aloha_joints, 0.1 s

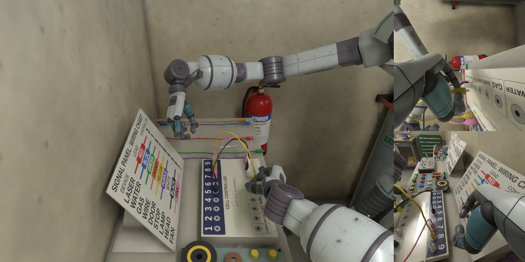R joints 76 28 -50 68 98 -83 -25, 773 -80 175, -42 22 -88, 46 89 0, 8, tips 24 38 133, 26 79 135, 9 54 93. L joints 60 60 -68 115 126 -36 -136, 559 67 97, 57 -62 -54, 68 72 -11, 0, tips 24 -43 133, 27 -72 136, 9 -56 79. Torso joints 530. Base. Camera 703 747 761, 5 -83 -56, -100 -4 -3
[1.042, 1.043, -1.190, 2.007, 2.196, -0.630, -2.370, 0.00, 0.024, -0.043, 0.133, 0.027, -0.072, 0.136, 0.009, -0.056, 0.079, 1.334, 0.488, -0.867, 1.180, 1.708, -1.448, -0.430, 0.07, 0.024, 0.038, 0.133, 0.026, 0.079, 0.135, 0.009, 0.054, 0.093, 0.530, 0.000, 0.000, 0.000]

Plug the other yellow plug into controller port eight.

[1.028, 1.030, -1.185, 1.989, 2.207, -0.636, -2.382, 0.00, 0.026, -0.052, 0.129, 0.029, -0.063, 0.131, 0.009, -0.056, 0.079, 1.333, 0.487, -0.867, 1.180, 1.708, -1.448, -0.431, 0.07, 0.024, 0.038, 0.133, 0.026, 0.079, 0.135, 0.009, 0.054, 0.093, 0.530, 0.000, 0.000, 0.000]
